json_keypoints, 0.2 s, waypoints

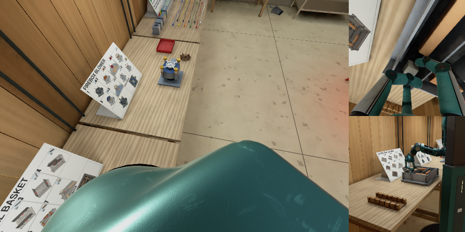R 211 284 88, -5 13 -99, -82 -57 -3, 40, tips 0 25 119, 26 15 152, -25 15 153. Base. Camera 80 -46 856, 38 -35 -86, -67 -74 0
{"arm": {"points": [217.3, 268.2, 206.8, 235.8, 300.7, 88.9, 186.4, 266.6, 87.0], "thumb": [0.0, 24.9, 119.4], "index": [26.4, 15.3, 152.3], "middle": [-25.5, 14.7, 152.7]}, "base": [0.0, 0.0, 0.000]}

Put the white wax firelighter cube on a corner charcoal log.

{"arm": {"points": [217.2, 268.3, 208.8, 236.6, 301.2, 90.9, 185.6, 266.1, 88.9], "thumb": [0.0, 24.9, 119.7], "index": [26.5, 15.4, 152.3], "middle": [-27.9, 16.4, 153.4]}}
